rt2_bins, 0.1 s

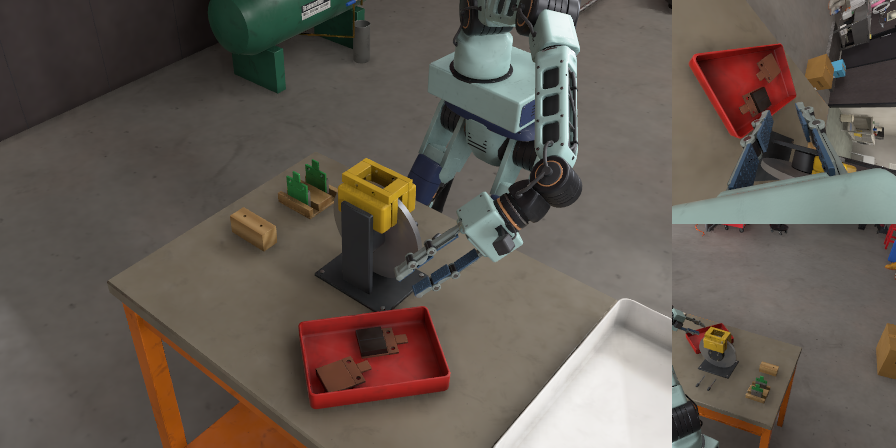R 648 366 953, 65 -44 -62, 49 -37 79, 43. Camera 1369 983 1839, -51 -58 -63, -74 67 -2

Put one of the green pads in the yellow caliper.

0 131 115 142 141 127 115 163
